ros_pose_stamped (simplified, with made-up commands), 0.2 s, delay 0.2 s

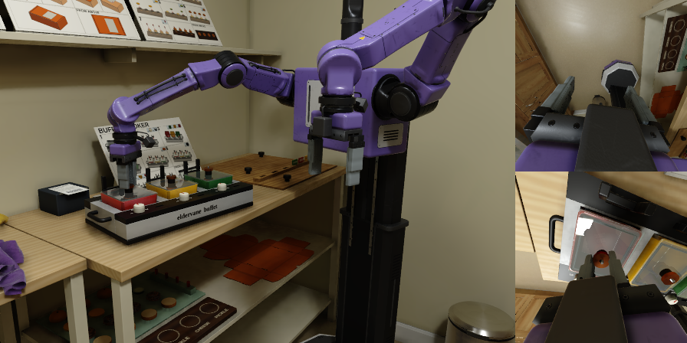R 652 -292 137, 0 -1 -100, -76 -65 0, 29. L 441 340 270, 0 0 -100, 0 -100 0, 94. Base. Camera 1033 924 472, -56 -80 -24, -82 57 1
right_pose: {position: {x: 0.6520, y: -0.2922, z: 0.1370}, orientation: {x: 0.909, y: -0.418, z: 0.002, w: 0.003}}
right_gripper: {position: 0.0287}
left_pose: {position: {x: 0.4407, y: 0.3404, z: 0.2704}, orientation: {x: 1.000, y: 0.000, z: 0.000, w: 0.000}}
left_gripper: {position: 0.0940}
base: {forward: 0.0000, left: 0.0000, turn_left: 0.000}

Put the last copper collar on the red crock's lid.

right_pose: {position: {x: 0.6512, y: -0.2922, z: 0.1359}, orientation: {x: 0.909, y: -0.417, z: 0.002, w: 0.003}}
right_gripper: {position: 0.0457}
left_pose: {position: {x: 0.4412, y: 0.3403, z: 0.2703}, orientation: {x: 1.000, y: 0.000, z: 0.000, w: 0.000}}
